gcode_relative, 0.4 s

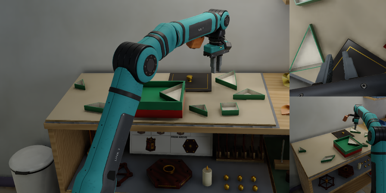R 931 -175 909, 0 1 -100, -88 47 1, 21. Camera -607 -612 1556, 80 42 -43, 43 -90 -6

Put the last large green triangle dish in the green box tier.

G91 G1 X31.0 Y-13.2 Z-26.6 A-0.3 B0.0 C-0.1 S24.9
